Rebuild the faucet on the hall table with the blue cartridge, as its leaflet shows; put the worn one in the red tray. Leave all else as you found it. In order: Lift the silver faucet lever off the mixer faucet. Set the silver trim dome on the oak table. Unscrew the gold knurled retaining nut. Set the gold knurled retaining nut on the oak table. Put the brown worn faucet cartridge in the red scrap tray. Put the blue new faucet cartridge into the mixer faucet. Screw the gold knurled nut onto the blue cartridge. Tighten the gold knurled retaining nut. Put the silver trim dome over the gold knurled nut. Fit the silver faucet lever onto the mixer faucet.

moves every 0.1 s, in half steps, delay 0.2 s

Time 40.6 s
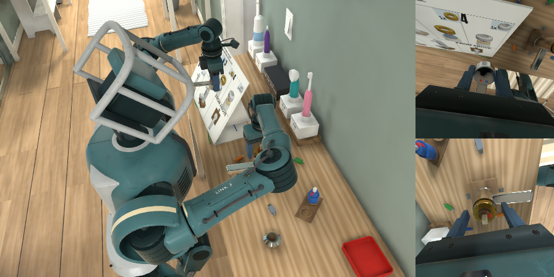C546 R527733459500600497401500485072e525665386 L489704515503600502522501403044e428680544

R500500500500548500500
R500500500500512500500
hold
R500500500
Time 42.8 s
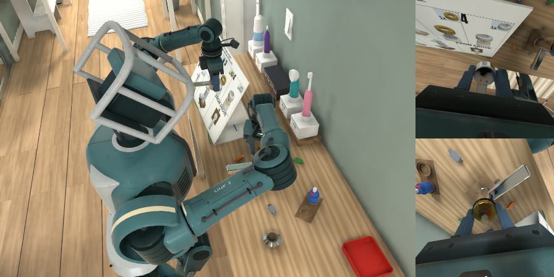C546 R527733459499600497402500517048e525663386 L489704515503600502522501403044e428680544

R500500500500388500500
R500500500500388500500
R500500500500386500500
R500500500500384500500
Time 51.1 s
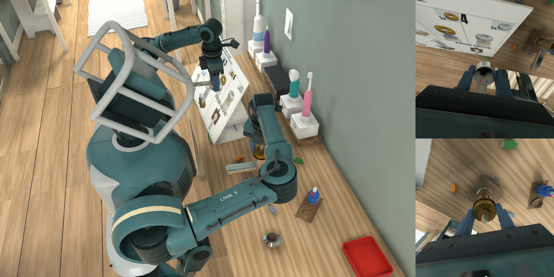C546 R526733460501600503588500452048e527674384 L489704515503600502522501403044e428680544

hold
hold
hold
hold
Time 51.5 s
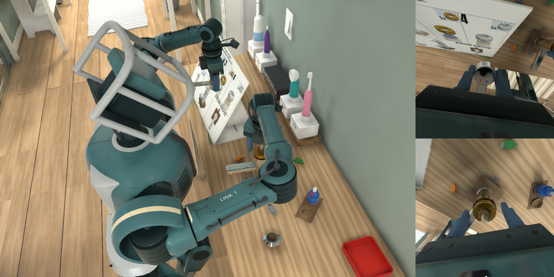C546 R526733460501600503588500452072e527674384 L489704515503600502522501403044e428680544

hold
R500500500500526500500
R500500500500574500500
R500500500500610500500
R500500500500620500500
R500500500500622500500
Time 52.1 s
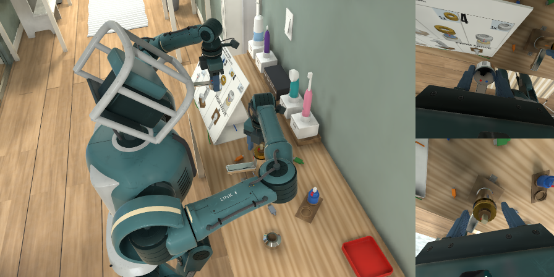C546 R526733460502600502573500432072e527674384 L489704515503600502522501403044e428680544

R500500500501622498500
R500500500501622498500
R500500500500622500500
R500500500502620501500
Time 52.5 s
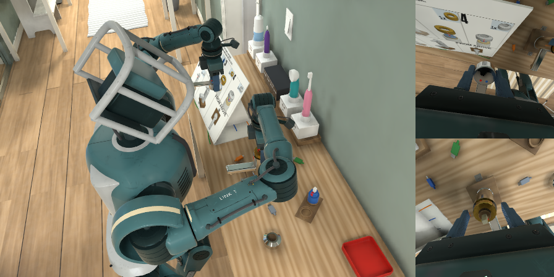C546 R527733460504600500494500400072e527672384 L489704515503600502522501403044e428680544

R500498500502622501500
R500498500500622500500
R500500500500622500500
R498502499500620500500
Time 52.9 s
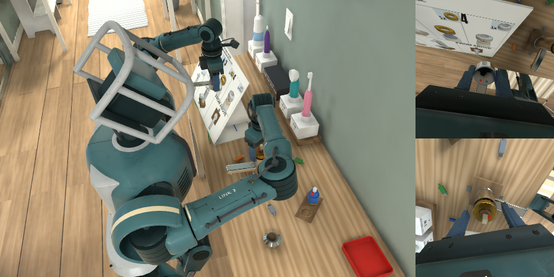C546 R527733459502600498418501443072e527671384 L489704515503600502522501403044e428680544

R498500499500622500500
R500498500500594500500
R502500501500548500500
hold
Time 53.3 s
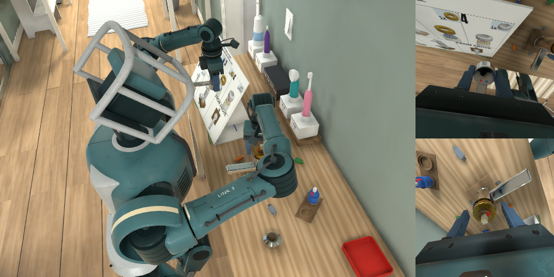C546 R526733459499600497404500528072e526669385 L489704515503600502522501403044e428680544

R500500500
hold
hold
R501500498500500500460
R501500498500500500460
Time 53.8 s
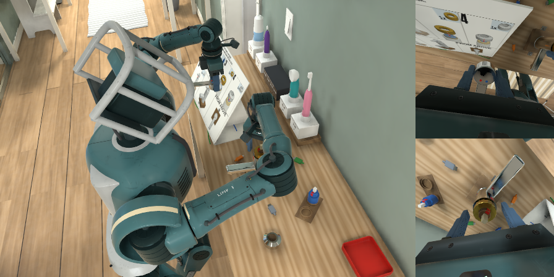C546 R526733459499600497412500548072e526668385 L489704515503600502522501403044e428680544

R500500500500500500460
R499500502500500500460
R500500500500500500460
R500500500500500500490
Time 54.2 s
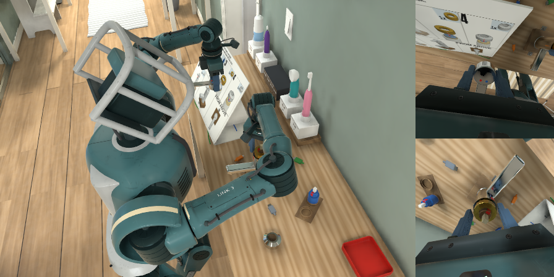C546 R527733458499600497412500548051e526668385 L489704515503600502522501403044e428680544

R500500500500500500490
R500500500500500500490
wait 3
R500500500500476500500
R500500500500430500500
R500500500500398500500
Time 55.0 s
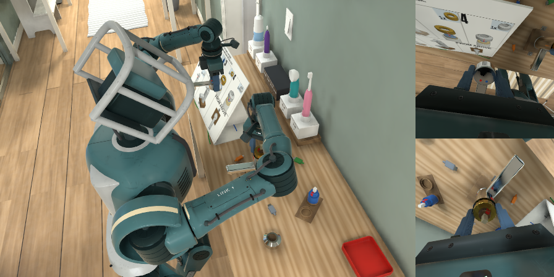C546 R526733459499600497411500546048e526668385 L489704515503600502522501403044e428680544

R500500500500388500500
R500500500500386500500
R500500500500386500500
R500500500500386500500
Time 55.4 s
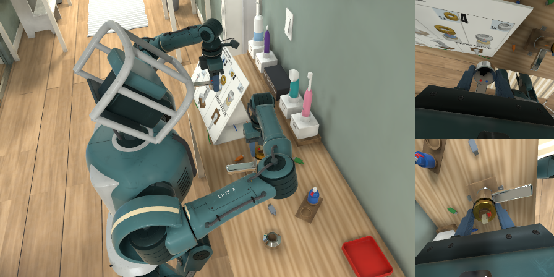C546 R527733459501600497403500476048e527670385 L489704515503600502522501403044e428680544

R500500500500386500500
R500500500500386500500
R500500500500386500500
R500500500500386500500
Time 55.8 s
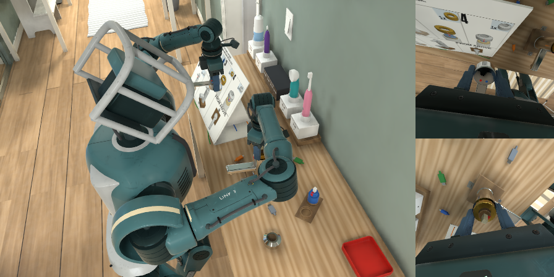C546 R527733460503600499453500412048e527672384 L489704515503600502522501403044e428680544

R500500500500386500500
R500500500500386500500
R500500500500386500500
R500500500500388500500
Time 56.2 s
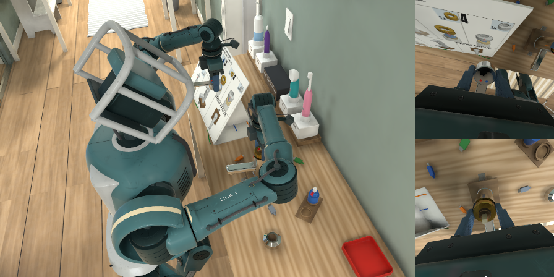C546 R526733460503600502535500406048e527674384 L489704515503600502522501403044e428680544

R500500500500412500500
R500500500500454500500
hold
hold
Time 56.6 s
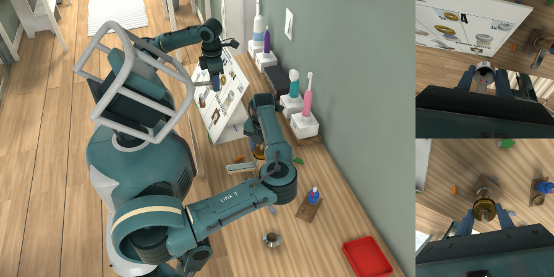C546 R526733460501600503587500451048e527675384 L489704515503600502522501403044e428680544

R500498500
R500496500
hold
hold
R500500500500500500524
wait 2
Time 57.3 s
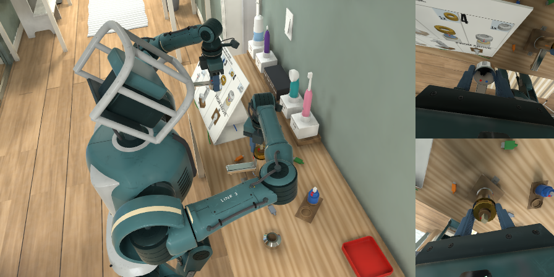C546 R526733460501600503588500452048e527675384 L489704515503600502522501403044e428680544

hold
hold
hold
hold
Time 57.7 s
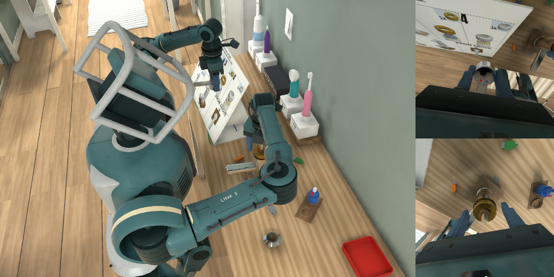C546 R526733460501600503588500452072e527675384 L489704515503600502522501403044e428680544

R500500500500522500500
R500500500500570500500
R500500500500606500500
R498500499500618500500
R498500499500622500500
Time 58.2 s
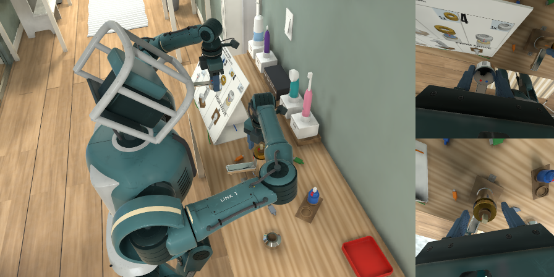C546 R526733460502600503567500426072e527675384 L489704515503600502522501403044e428680544

R501500498500622500500
R502500501500622500500
R500500500500622500500
R500500500501622498500
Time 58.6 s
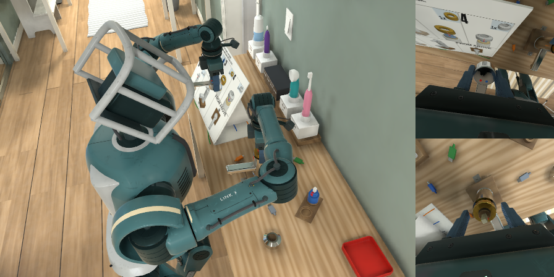C546 R527733460504600500485500401072e527673384 L489704515503600502522501403044e428680544

R500500500501620498500
R500500500500622500500
R500500500500622500500
R500498500500622500500
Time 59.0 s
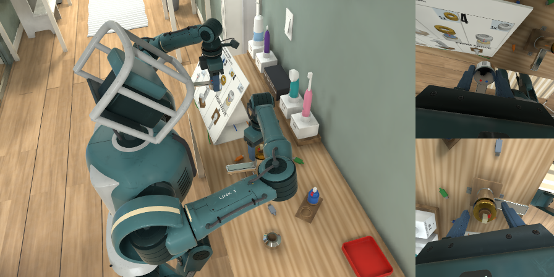C546 R527733459503600497413501450072e527672384 L489704515503600502522501403044e428680544

R500498500501622498500
R501500498501600498500
R498502499500552500500
R500500500502516501500
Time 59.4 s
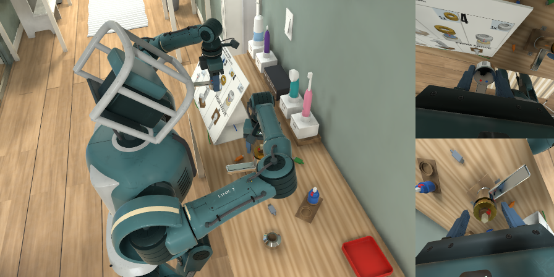C546 R527732459500600496406501535072e526670385 L489704515503600502522501403044e428680544

hold
R500500500500500500500
hold
hold
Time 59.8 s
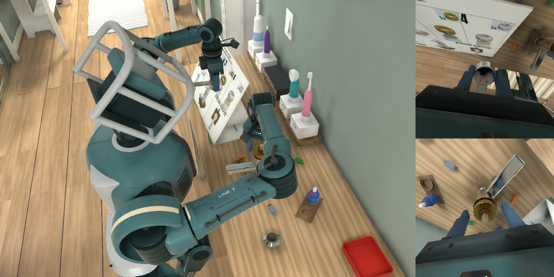C546 R527732458499600497412501548072e527670385 L489704515503600502522501403044e428680544

hold
R500500500500500500460
R500500500500500500460
R500500500500500500460
R500500500500500500460
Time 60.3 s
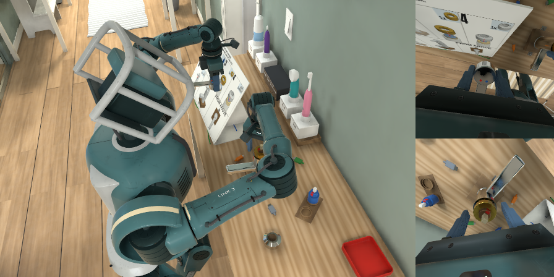C546 R527733459499600497412501548068e526670385 L489704515503600502522501403044e428680544

R500500500500500500460
R500500500500500500490
R500500500500500500490
R500500500500500500490
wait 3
R500500500500478500500
R500500500500434500500
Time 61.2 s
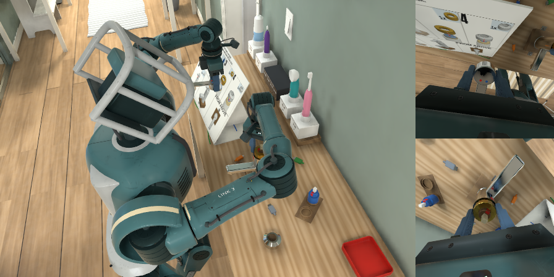C546 R526733459499600497412501548048e526670385 L489704515503600502522501403044e428680544

R500500500500400500500
R500500500500390500500
R500500500500388500500
R500500500500384500500
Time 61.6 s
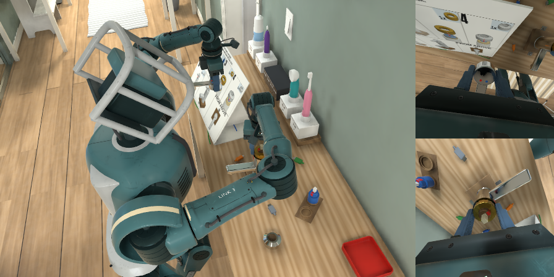C546 R527733459501600496400501508048e527671385 L489704515503600502522501403044e428680544

R500498500500386500500
R500498500500388500500
R500498500500386500500
R500498500498386499500
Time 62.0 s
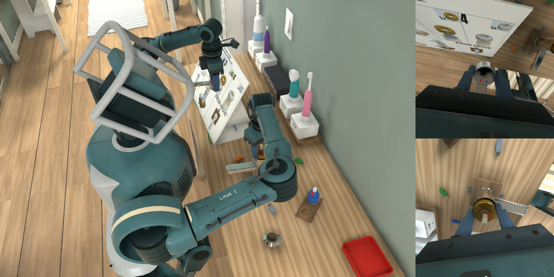C546 R527732460503600498427501432048e527673384 L489704515503600502522501403044e428680544

R500498500498386499500
R500498500500386500500
R500498500500386500500
R500498500498386499500
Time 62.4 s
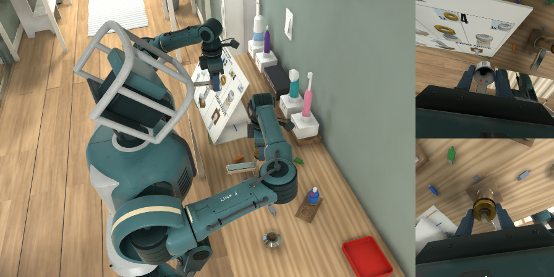C546 R527732460504600501502501400048e527674384 L489704515503600502522501403044e428680544

R500498500498386499500
R500498500498406499500
R500498500498450499500
R500498500500486500500
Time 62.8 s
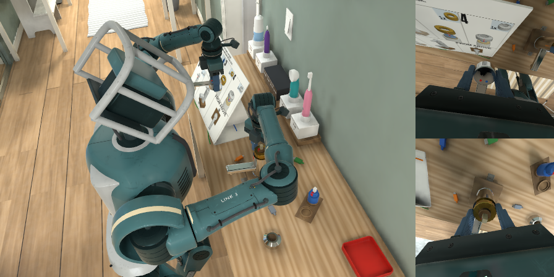C546 R526732460502600503575501434048e528675384 L489704515503600502522501403044e428680544

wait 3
R500496500
hold
hold
R500500500500500500524
hold
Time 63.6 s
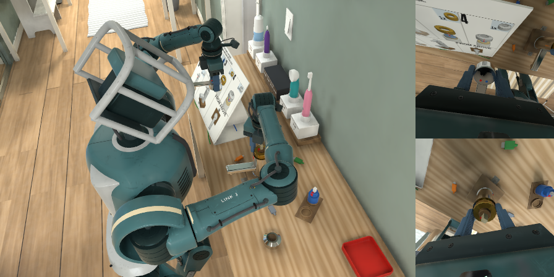C546 R526732460501600503588501452048e527675384 L489704515503600502522501403044e428680544

hold
hold
hold
hold
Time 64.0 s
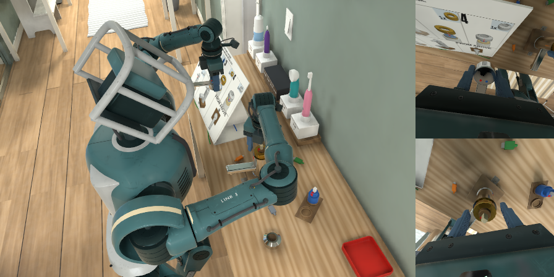C546 R526732460501600503588501452072e527675384 L489704515503600502522501403044e428680544

hold
R500500500500526500500
R500500500500574500500
R500500500500610500500
R500500500500620500500
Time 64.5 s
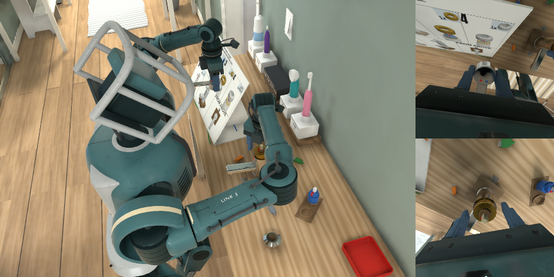C546 R526732460502600503580501440072e527675384 L489704515503600502522501403044e428680544

R500500500500622500500
R500500500500622500500
R500500500500622500500
R499500497500622500500
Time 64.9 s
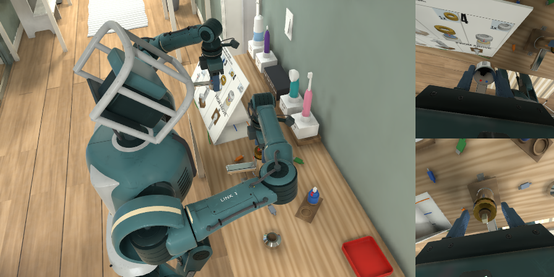C546 R527732460504600501505501400072e527674384 L489704515503600502522501403044e428680544

R499500497501622498500
R500498500501622498500
R501498503500620500500
R502500501502622501500
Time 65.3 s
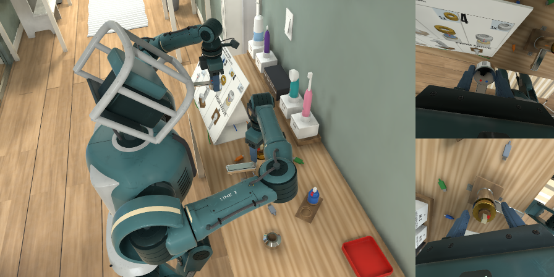C546 R527732459504600498425501434072e527673384 L489704515503600502522501403044e428680544

R501502498500622500500
R499500497500622500500
R497500501500596500500
R499498502500546500500
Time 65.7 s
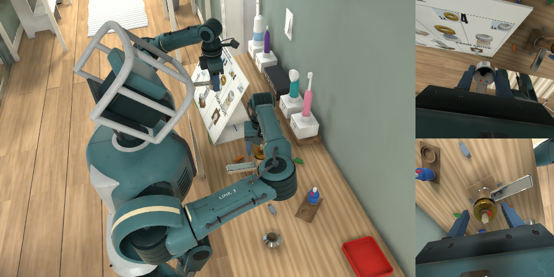C546 R527732459500600496402501518072e527672385 L489704515503600502522501403044e428680544

R500500500500512500500
hold
hold
R502500501
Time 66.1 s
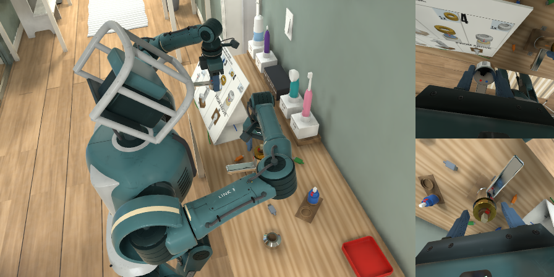C546 R526732459499600496412501548072e527671385 L489704515503600502522501403044e428680544

hold
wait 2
R500500500500500500460
R500500500500500500460
R500500500500500500460
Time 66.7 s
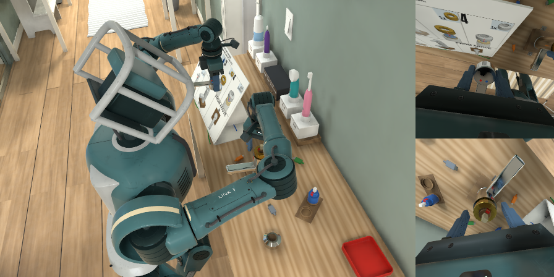C546 R527732459499600496412501548072e527671385 L489704515503600502522501403044e428680544

R500498500500500500460
R500498500500500500460
R501498498500500500490
R501498498500500500490
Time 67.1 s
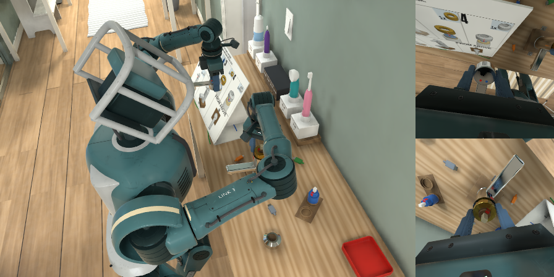C546 R527732459499600496412501548048e527671385 L489704515503600502522501403044e428680544

R501498498500500500490
hold
hold
R500498500
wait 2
R500498500500474500500
R500498500500430500500
R500498500500398500500
R500498500500390500500
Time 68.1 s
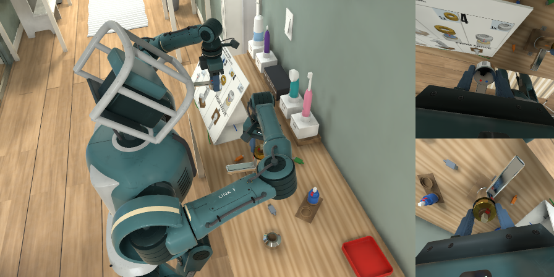C546 R527732459499600496409501542048e527671385 L489704515503600502522501403044e428680544

R500498500500388500500
R500498500500386500500
R500498500500386500500
R500498500500386500500
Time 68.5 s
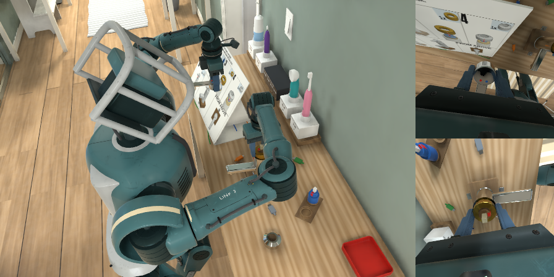C546 R527732459502600497406501465048e527673385 L489704515503600502522501403044e428680544

R500498500500386500500
R500498500500386500500
R500498500500386500500
R501498498500386500500
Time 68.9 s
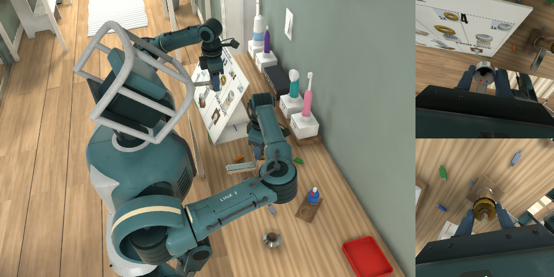C546 R527732460504600499463501407048e527674384 L489704515503600502522501403044e428680544

R501498498500386500500
R501498498500384500500
R500498500500386500500
R500498500500412500500
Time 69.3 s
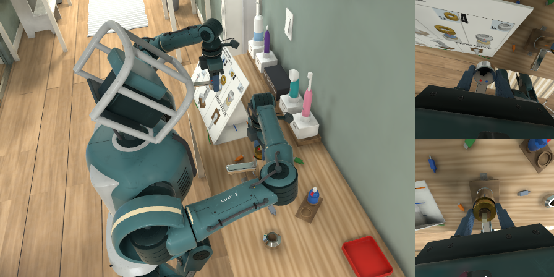C546 R526732460503600502544501410048e528675384 L489704515503600502522501403044e428680544

R500498500500456500500
R500498500500488500500
hold
hold
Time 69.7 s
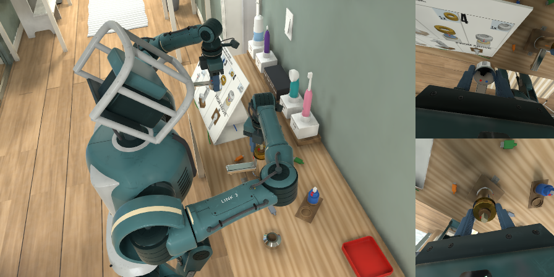C546 R526732460501600504588501452048e528676384 L489704515503600502522501403044e428680544

hold
R500496500
hold
hold
R500500500500500500524
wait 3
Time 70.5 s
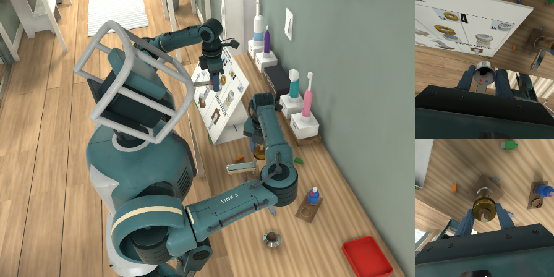C546 R526732460501600504588501453048e528676384 L489704515503600502522501403044e428680544

hold
hold
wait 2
R500500500500526500500
R500500500500574500500
